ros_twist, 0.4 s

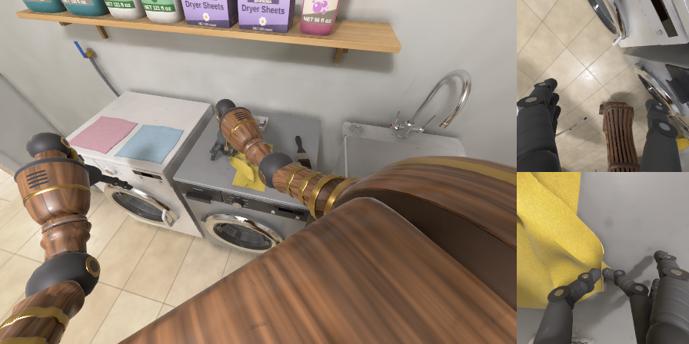R 722 -247 23, 3 3 -100, 41 91 4, 0, tips 0 -12 145, 23 81 144, 0 6 147, -23 85 143. L 699 237 89, 0 0 -100, 0 -100 0, 126, tips 0 76 145, 23 -74 147, 0 -74 147, -23 -74 147. Camera 117 -38 674, 54 -32 -78, -51 -86 0

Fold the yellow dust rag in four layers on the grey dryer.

right_twist: {linear: {x: -0.026, y: -0.110, z: 0.078}, angular: {x: 0.37, y: -0.34, z: 0.17}}
right_gripper: {position: 0.001}
right_thumb: {thumb_x: 0.000, thumb_y: -0.005, thumb_z: 0.003}
right_index: {index_x: 0.000, index_y: -0.003, index_z: -0.001}
right_middle: {middle_x: 0.000, middle_y: 0.010, middle_z: 0.008}
right_ring: {ring_x: 0.000, ring_y: 0.000, ring_z: 0.000}
left_twist: {linear: {x: 0.000, y: 0.000, z: 0.000}, angular: {x: 0.00, y: 0.00, z: 0.00}}
left_gripper: {position: 0.126}
left_thumb: {thumb_x: 0.000, thumb_y: 0.000, thumb_z: 0.000}
left_index: {index_x: 0.000, index_y: 0.000, index_z: 0.000}
left_middle: {middle_x: 0.000, middle_y: 0.000, middle_z: 0.000}
left_ring: {ring_x: 0.000, ring_y: 0.000, ring_z: 0.000}
